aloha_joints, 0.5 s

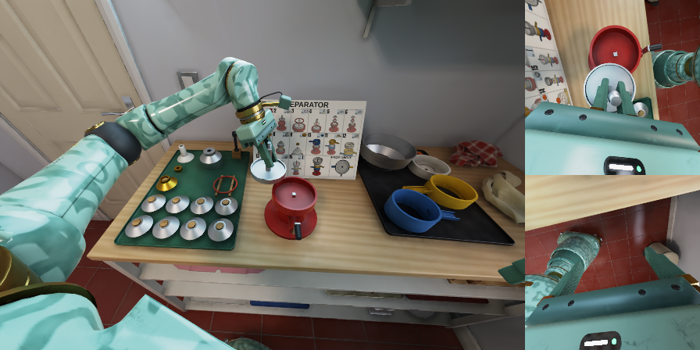R joints 96 71 -73 119 -130 131 -21, 400 -340 216, 0 0 -100, 37 -93 0, 110. L joints 85 42 -63 95 -117 111 -76, 505 157 209, -3 -42 -91, -100 6 1, 15. Torso joints 327. Base. Head 23 43. Camera 147 32 508, 67 28 -68, 39 -92 0
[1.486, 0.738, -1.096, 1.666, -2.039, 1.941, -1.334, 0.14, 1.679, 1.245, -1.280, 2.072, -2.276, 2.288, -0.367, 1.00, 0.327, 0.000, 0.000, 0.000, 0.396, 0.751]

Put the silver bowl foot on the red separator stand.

[1.438, 0.542, -1.106, 1.664, -2.121, 1.877, -1.180, 0.00, 1.679, 1.245, -1.279, 2.073, -2.275, 2.288, -0.366, 1.00, 0.327, 0.000, 0.000, 0.000, 0.396, 0.750]
